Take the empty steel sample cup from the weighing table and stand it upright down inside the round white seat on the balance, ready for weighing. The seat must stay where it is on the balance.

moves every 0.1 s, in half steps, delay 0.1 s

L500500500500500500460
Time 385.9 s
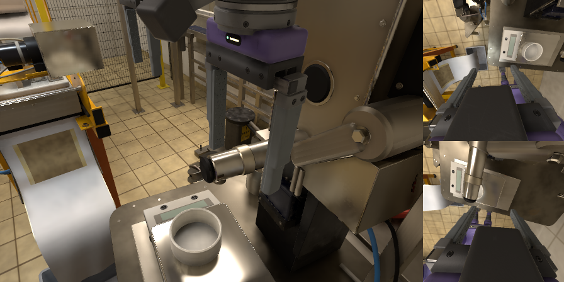C535 R503547306500600500558500418080e434520243 L463544375500600500558500418080e394527322

L507506503
L519518507502500496500
L535534513503500493500
L548550519502500492500
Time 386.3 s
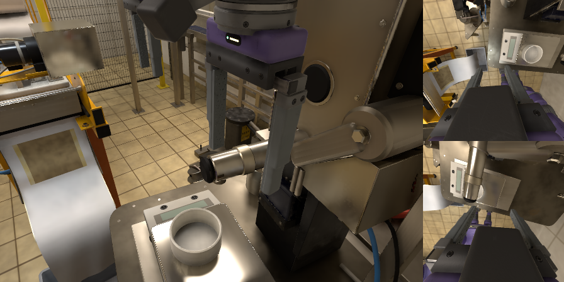C535 R503547306500600500558500418080e434520243 L466546376502600501558500418045e394527321

L561562524502500492500
L570570526503500491500
L574574528505498489500
L574574528505498489500
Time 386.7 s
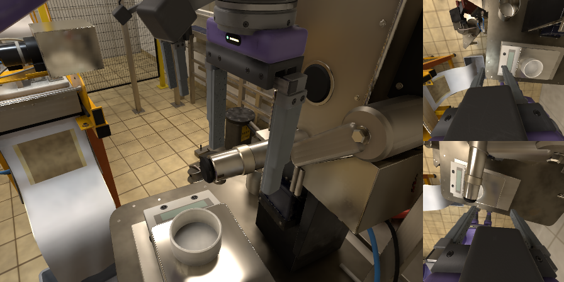C535 R503547306500600500558500418080e434520243 L479560381508600503558498418040e396528322

L574572528505500489500
L574572528504500488500
L574574528504500488500
L572574527505500489500
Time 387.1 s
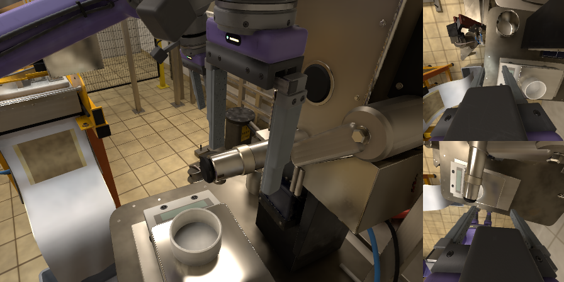C535 R503547306500600500558500418080e434520243 L495576387516599506558496419040e402532325

L571576528505500489500
L568576527504500488500
L565578527504500488500
L561578524505498489500
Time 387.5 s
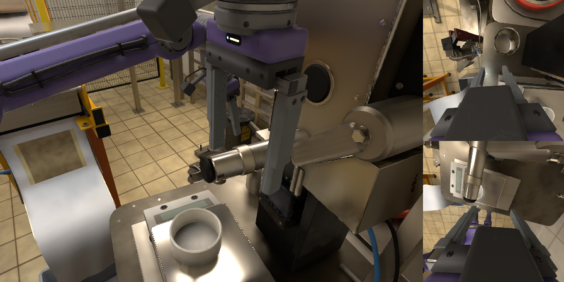C535 R503547306500600500558500418080e434520243 L510592393524597509558493419040e409540329

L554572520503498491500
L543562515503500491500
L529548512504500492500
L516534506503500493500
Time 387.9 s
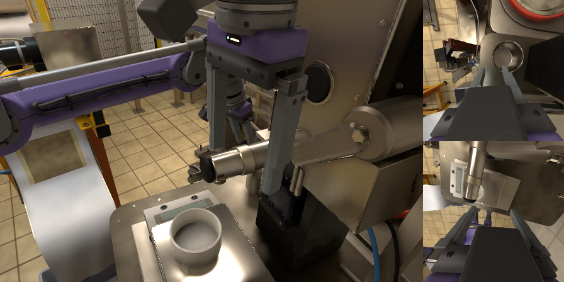C535 R503547306500600500558500418080e434520243 L521607397530595512558492419040e415547332

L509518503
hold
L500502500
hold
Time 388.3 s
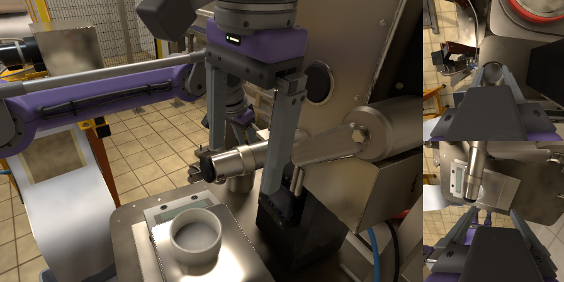C535 R503547306500600500558500418080e434520243 L522611398532594513558491419040e415548332

hold
hold
L484494505
L467492508
L446494512
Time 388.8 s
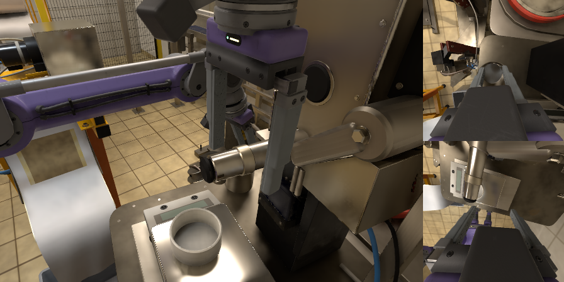C535 R503547306500600500558500418080e434520243 L521610398532594513558491419040e414547332

L437498513
L444504513
L462508508500500500500
L481506503
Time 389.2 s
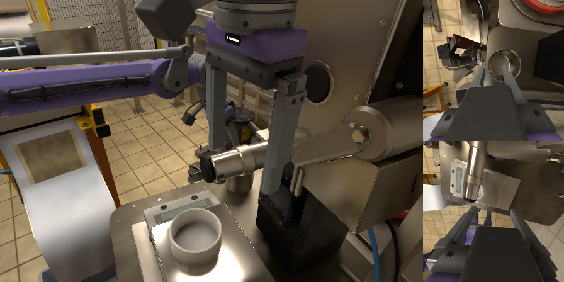C535 R503547306500600500558500418080e434520243 L509610400533594513557491419040e407538330

hold
L500500500
hold
hold
L504510502
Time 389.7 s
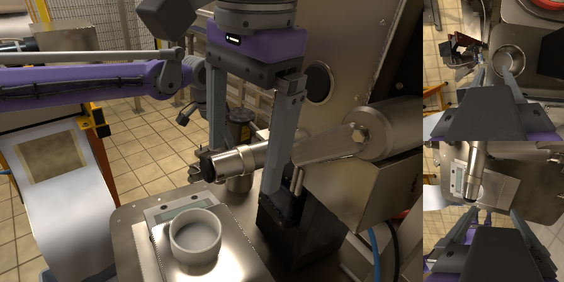C535 R503547306500600500558500418080e434520243 L507611401533594513558491419040e405537330

L508522504
L513536506
L514546507
L514546507
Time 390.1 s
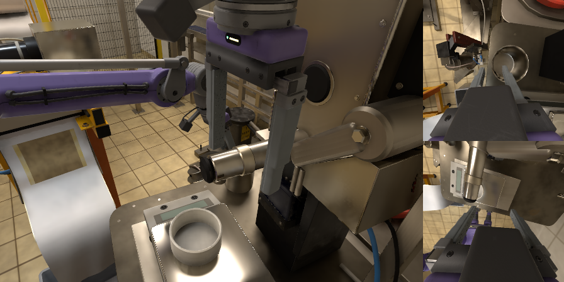C535 R503547306500600500558500418080e434520243 L509616402532594513558491419040e407539331

L513538506500500500488
L511528505
L507520503
hold
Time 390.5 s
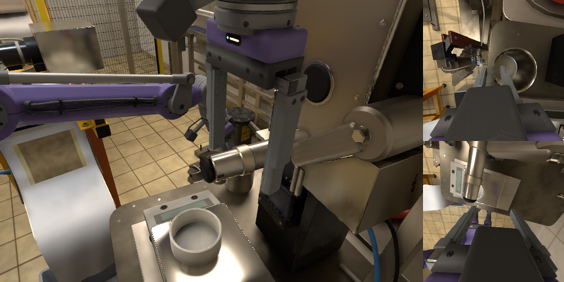C535 R503547306500600500558500418080e434520243 L511624403532594513558491419028e410544333

L500502500
L500500500500500500472
hold
hold
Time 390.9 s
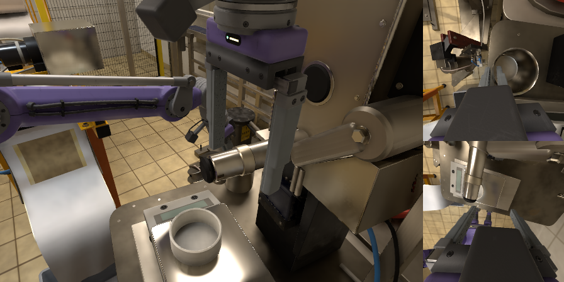C535 R503547306500600500558500418080e434520243 L512625403533594513558491419008e410544334

hold
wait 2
L497484499
L496464498
L496438493
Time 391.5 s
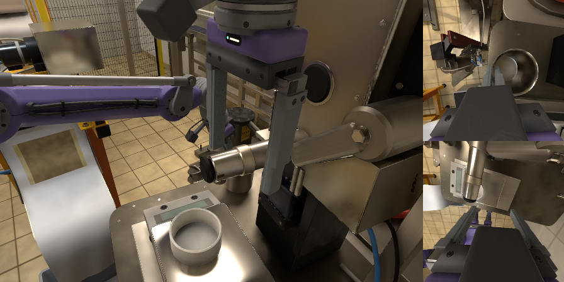C535 R503547306500600500558500418080e434520243 L511624403532594513558491419007e410543333

L493418490
L492404488
L491398487
L486398475
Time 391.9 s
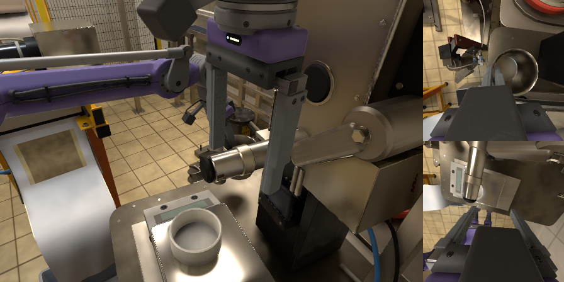C535 R503547306500600500558500418080e434520243 L510605401532594513558492419007e407538330

L481406460
L474424438
L467444421
L464468409
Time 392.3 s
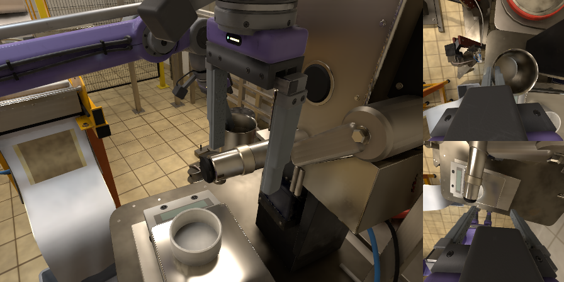C535 R503547306500600500558500418080e434520243 L506588393532594513558492419007e401532325

L461486404
L461496401
L463498400
L463500400
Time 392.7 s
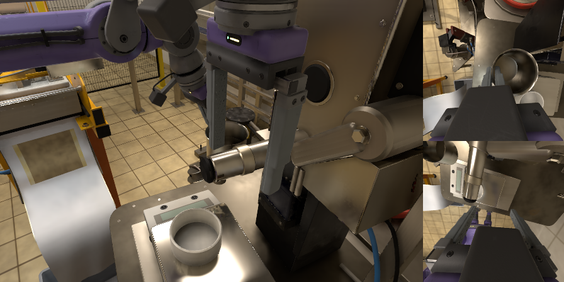C535 R503547306500600500558500418080e434520243 L498584373533594514558492419007e388522312

L461500401
L462500403
L465500406
L469500420
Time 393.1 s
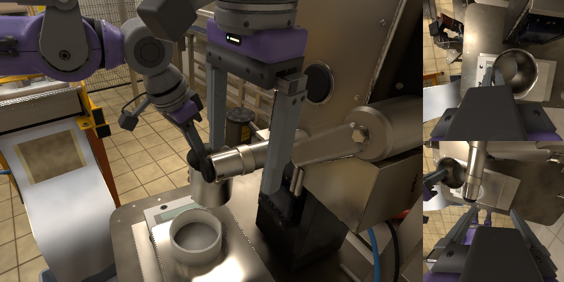C535 R503547306500600500558500418080e434520243 L490584352533594514558492419007e374516304

L474500435
L483500452
L488500467
hold
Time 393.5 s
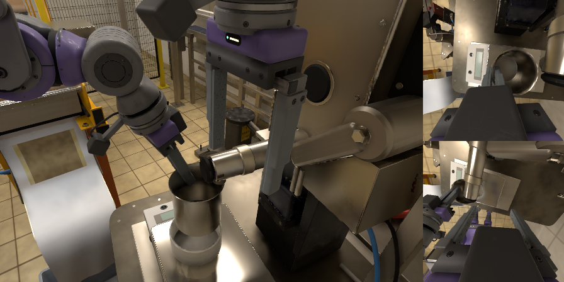C535 R503547306500600500558500418080e434520243 L484584337532594514558492419007e364515300

hold
L500498500
hold
hold
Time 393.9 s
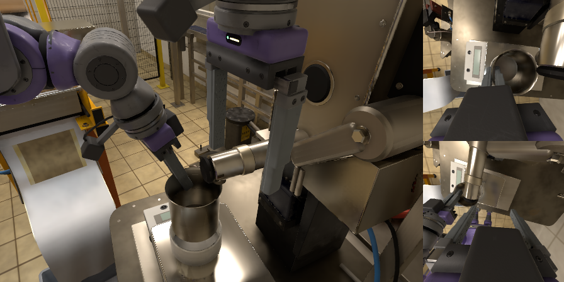C535 R503547306500600500558500418080e434520243 L484584336532594513558492419007e364515300

hold
L501510497497500499500
L501520497
L500522500
L500522500499500498500
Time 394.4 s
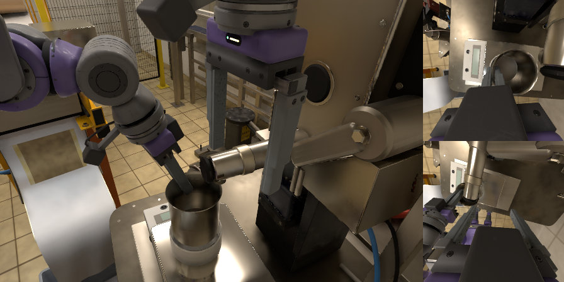C535 R503547306500600500558500418080e434520243 L484587335532594512558491419007e364515300

L500528500
L500532500
L500532500
L500528500
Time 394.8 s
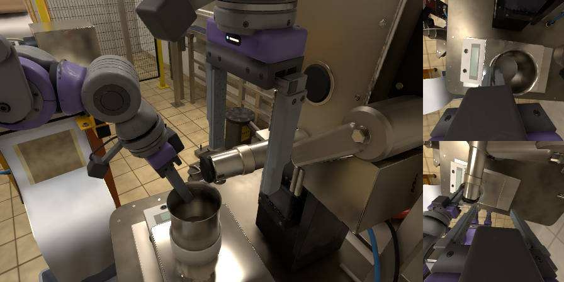C535 R503547306500600500558500418080e434520243 L484593335533594512558490419007e365515300

L500520500
L500512500
L499506498
hold
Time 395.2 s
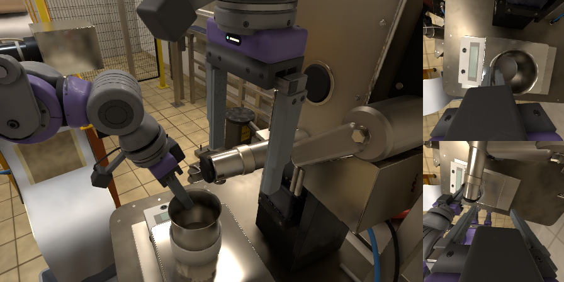C535 R503547306500600500558500418080e434520243 L484598335533594512558490419007e366515300

hold
L500500500500500500530
hold
hold
hold
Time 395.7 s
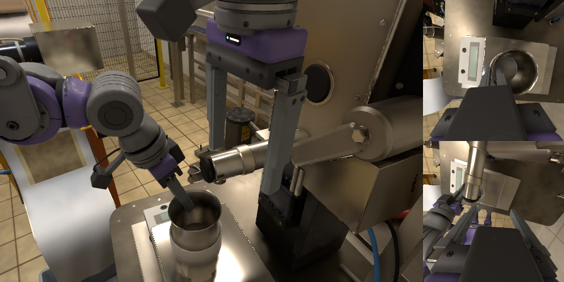C535 R503547306500600500558500418080e434520243 L484598335533594512558490419019e366515300

hold
hold
L497492499
L492476498
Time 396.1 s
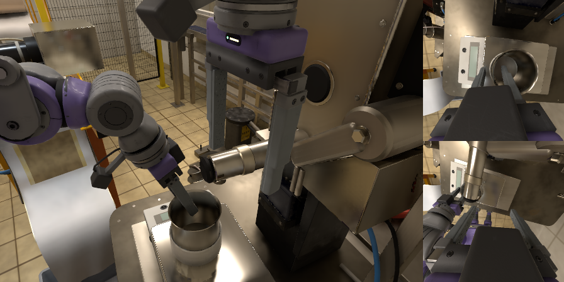C535 R503547306500600500558500418080e434520243 L484597335533594512558490419037e366515300

L482456495
L474434493
L456428502
L436440518
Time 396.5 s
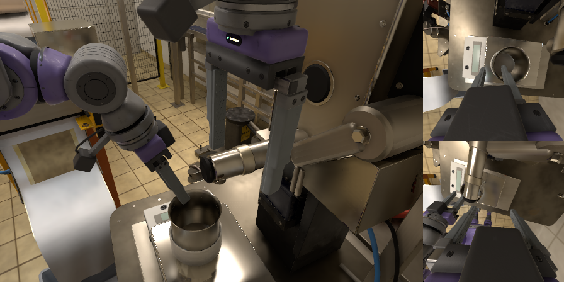C535 R503547306500600500558500418080e434520243 L478585335533594512558490419037e358515298

L424456533
L423470539
L434480534
L453486526
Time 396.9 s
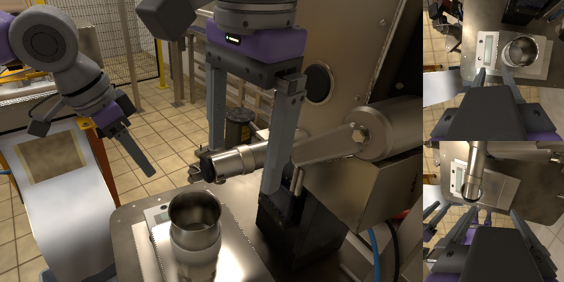C535 R503547306500600500558500418080e434520243 L464578341533594512557490419037e349515293

L472492516
hold
L498500501
hold
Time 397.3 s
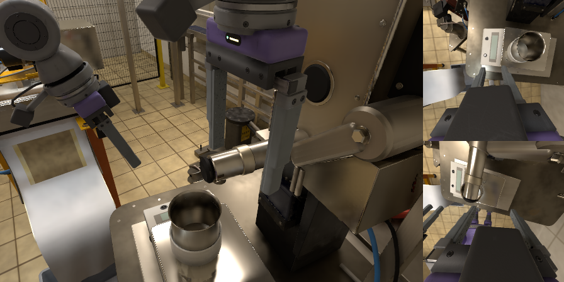C535 R503547306500600500558500418080e434520243 L458576344533594512557490419037e345516289

hold
hold
hold
hold
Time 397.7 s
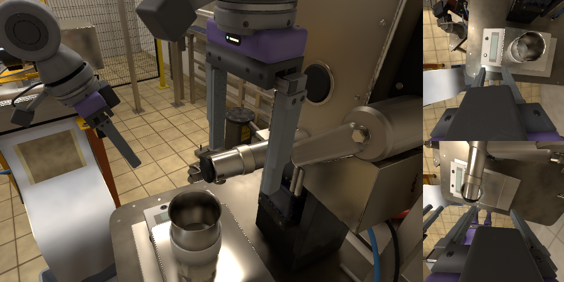C535 R503547306500600500558500418080e434520243 L458576344533594512558490419037e345516289

hold
hold
hold
hold
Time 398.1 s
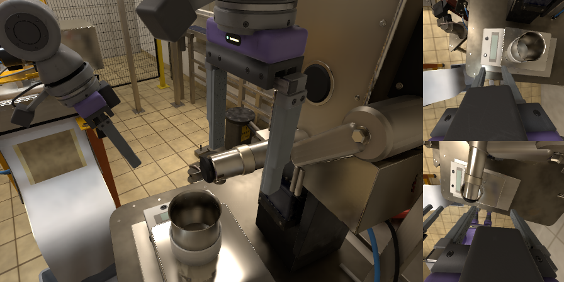C535 R503547306500600500558500418080e434520243 L458576344533594512558490419037e345516289

done
